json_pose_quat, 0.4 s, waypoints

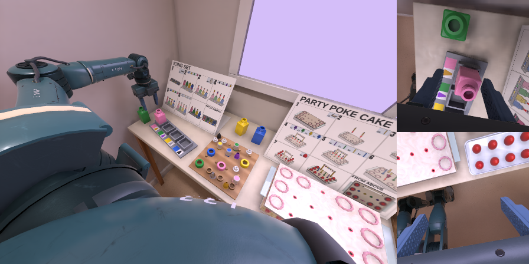R 300 -361 292, 0 0 -100, 0 -100 0, 110. L 397 604 135, 1 3 -100, 99 -10 0, 58. Base. Head 38 46. Camera 93 50 536, 55 43 -72, 62 -79 0
{"right": {"position": [0.300, -0.361, 0.292], "rotation": [0.000, -1.000, 0.000, 0.000], "gripper": 0.110}, "left": {"position": [0.397, 0.604, 0.135], "rotation": [0.010, -0.743, -0.669, -0.014], "gripper": 0.058}, "base": [0.000, 0.000, 0.000], "head": [0.664, 0.804]}

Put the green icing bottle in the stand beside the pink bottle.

{"left": {"position": [0.379, 0.652, 0.128], "rotation": [0.104, -0.717, -0.680, -0.107], "gripper": 0.061}, "head": [0.662, 0.804]}
